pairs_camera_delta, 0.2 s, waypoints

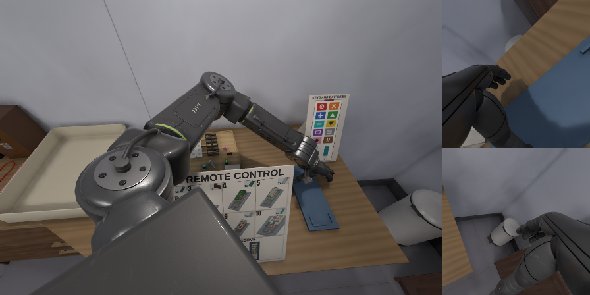R 457 91 210, 0 65 76, 80 -46 39, 81, tips 13 -10 103, 18 89 104, 3 89 105, -11 90 102, -24 88 86. L 329 124 638, 1 65 76, -100 6 -4, 81, tips 13 23 96, 18 -102 96, 4 -103 98, -11 -103 94, -24 -99 76. Base. Head 53 49. Camera 599, 0 -65 -76

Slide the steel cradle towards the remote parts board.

R: position x=+0 y=+0 z=+0 rotation rx=+0.0 ry=+0.1 rz=-0.1 | L: position x=-13 y=+1 z=+16 rotation rx=+0.0 ry=+0.0 rz=+0.1 thumb thumb_x=+0 thumb_y=+0 thumb_z=+0 index index_x=+0 index_y=+0 index_z=+0 middle middle_x=+0 middle_y=+0 middle_z=+0 ring ring_x=+0 ring_y=+0 ring_z=+0 little little_x=+0 little_y=+0 little_z=-1 | base forward=+0 left=+0 turn_left=+0.0
